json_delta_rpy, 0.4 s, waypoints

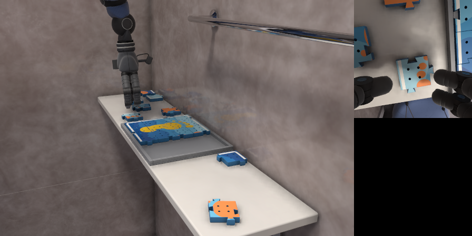R 691 55 54, 3 -9 -100, -18 -98 8, 53, tips 0 -38 162, 15 36 163, -15 37 165. Base. Camera 393 -1073 403, 36 87 -33, 92 -38 0

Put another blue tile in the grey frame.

{"arm": {"position": {"x": 1.9, "y": 1.0, "z": -2.2}, "rotation": {"roll": 1.4, "pitch": 11.2, "yaw": -31.9}, "thumb": {"thumb_x": 0.0, "thumb_y": 0.0, "thumb_z": -0.3}, "index": {"index_x": 0.0, "index_y": -0.1, "index_z": -0.5}, "middle": {"middle_x": 0.0, "middle_y": 0.2, "middle_z": -1.2}}, "base": {"forward": 0.0, "left": 0.1, "turn_left": 0.0}}
